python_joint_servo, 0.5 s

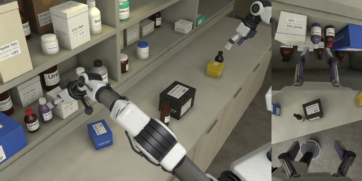R joints 168 5 68 6 -81 169, 552 -254 494, 31 17 -93, 17 -98 -12, 96. L joints 167 33 75 -61 -45 39, 621 606 447, 65 44 -62, -56 83 0, 47. Torso joints 566. Camera -265 770 1109, 70 -41 -58, -50 -86 1
right.servo_j([2.932, 0.084, 1.195, 0.099, -1.418, 2.957])
right.gripper.move(0.096)
left.servo_j([2.922, 0.571, 1.316, -1.067, -0.783, 0.674])
left.gripper.move(0.047)
torso.move(0.566)

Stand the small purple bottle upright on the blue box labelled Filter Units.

right.servo_j([2.934, 0.085, 1.197, 0.099, -1.418, 2.956])
left.servo_j([2.752, 0.588, 1.127, -0.894, -0.691, 0.455])
